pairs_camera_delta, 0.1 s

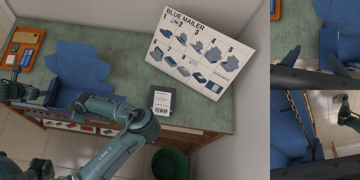R -276 105 987, -43 29 85, -15 91 -39, 3. L -428 0 941, 17 -3 98, 94 30 -16, 74. Base. Camera 984, 1 -40 -92

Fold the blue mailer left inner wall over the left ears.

R: position x=+0 y=+2 z=+2 rotation rx=-0.4 ry=+0.0 rz=-0.4 grip=-3 | L: position x=-1 y=-11 z=+7 rotation rx=+3.7 ry=+4.8 rz=+4.5 grip=+5 | base forward=+0 left=+0 turn_left=+0.0
